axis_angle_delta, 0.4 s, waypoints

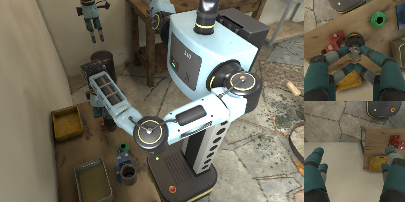R 350 -406 335, 0 0 -100, 0 100 0, 112, tips 19 -66 131, 19 66 131, -19 66 131, -19 -66 131. L 424 -64 153, -1 0 -100, 40 92 0, 19, tips 20 17 130, 19 -18 131, -19 -6 127, -19 6 127. Base. Camera 457 494 778, -28 -63 -72, -91 41 0

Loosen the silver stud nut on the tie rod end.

right position: 0.3 -0.2 -0.2
left position: 0.6 -0.3 0.0; rotation: -0.53 -0.58 0.63 0.3; gripper: 4.1; thumb: -0.1 1.3 0.0; index: 0.0 -1.1 0.0; middle: 0.0 -1.9 0.3; ring: 0.0 1.8 0.3
base: 0.0 0.0 0.0
